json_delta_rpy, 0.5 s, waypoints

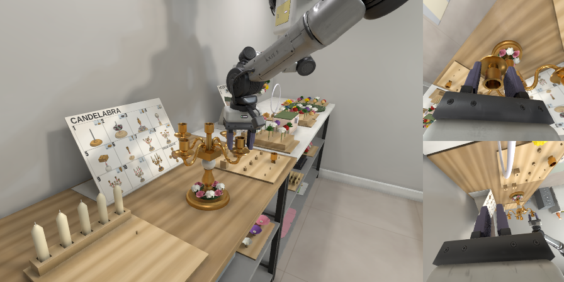R 222 -255 300, 28 49 -82, -86 50 0, 15. L 261 402 222, 1 -2 -100, 99 11 1, 46. Base. Camera 333 1071 473, 1 -94 -34, -100 -2 2

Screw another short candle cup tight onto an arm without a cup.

{"right": {"position": {"x": -0.2, "y": -0.3, "z": -0.2}}, "left": {"position": {"x": 0.2, "y": -0.5, "z": 0.1}, "rotation": {"roll": 0.0, "pitch": 0.7, "yaw": 36.1}}, "base": {"forward": -0.3, "left": -0.2, "turn_left": 0.0}}
